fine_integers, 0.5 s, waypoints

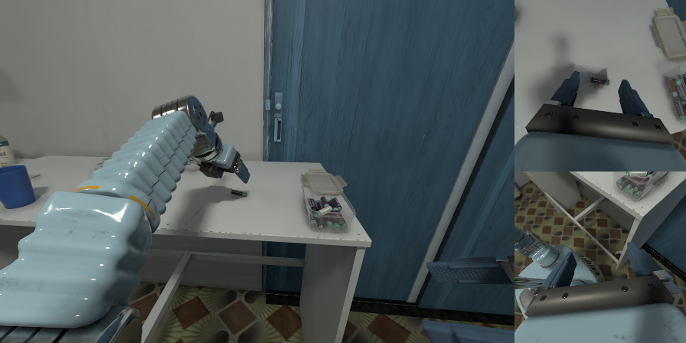R 255 -214 953, 47 61 -63, 81 -58 4, 94. L 545 119 997, 66 -23 -72, -33 -94 -1, 72. Camera 64 7 1198, 93 8 -36, 9 -100 0
25541,-21364,95309,-22621,-11900,-11037,9400,54486,11867,99748,27643,-4765,11234,7177

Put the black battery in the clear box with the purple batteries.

25552,-21368,95305,-22625,-11909,-11044,9400,56963,10656,94732,27425,-5196,11111,7038
